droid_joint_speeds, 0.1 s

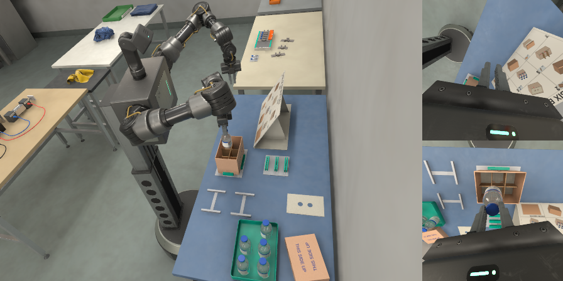R joints 109 6 -104 121 -70 10 20, 396 -48 271, 0 -1 -100, -7 100 -1, 27. L joints 122 51 -122 125 -74 13 78, 431 348 297, 0 0 -100, 99 13 0, 12. Torso joints 878. Base. Camera 564 -1090 1222, -17 71 -69, 98 7 -17

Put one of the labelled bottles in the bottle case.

[0.07, -0.52, 0.00, -0.37, 0.15, 0.09, 0.80, 1.00, 0.01, -0.02, 0.00, -0.01, 0.00, 0.02, 0.00, 0.89, -0.005, 0.000, 0.000, 0.00]
